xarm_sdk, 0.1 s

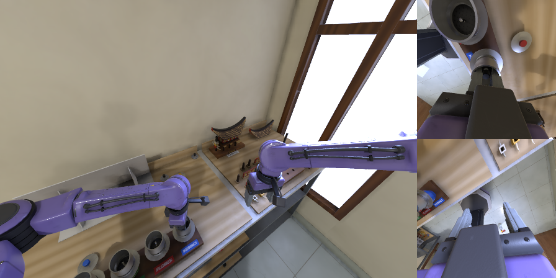R 391 -242 246, 0 0 -100, 0 -100 0, 74. L 407 35 136, 0 0 -100, 98 -20 0, 21. Base. Camera 137 -16 714, 80 -14 -58, -18 -98 0
right.set_servo_cartesian([391.1, -241.9, 245.5, 179.9, -0.2, 0.0])
right.set_gripper_position(667)
left.set_servo_cartesian([406.9, 35.4, 136.0, 179.9, 0.0, 78.7])
left.set_gripper_position(194)
base.move(0.0, 0.0, 0.0)

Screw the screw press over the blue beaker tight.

right.set_servo_cartesian([391.0, -241.8, 245.4, 179.9, -0.2, 0.0])
left.set_servo_cartesian([406.5, 35.4, 136.4, 179.9, 0.0, 94.3])
base.move(0.0, -0.1, 0.0)
